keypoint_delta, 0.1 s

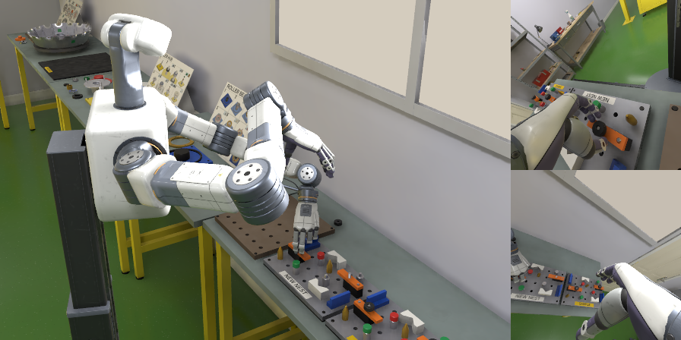R 115 672 1344, 0 100 0, 99 0 16, 96, tips 15 -12 123, 21 106 124, 4 106 125, -13 107 122, -28 104 102. L 133 1066 1610, -1 100 -1, 14 1 99, 36, tips 15 -21 124, 24 -72 125, 6 -72 125, -10 -40 61, -22 -40 55. Base. Camera 1126, 0 44 90, 100 1 0

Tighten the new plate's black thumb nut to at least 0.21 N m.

R499500501500499499500499499 L497500501478500490531500505t500499500i500500500m500500500r500500502l500500503 B500500500
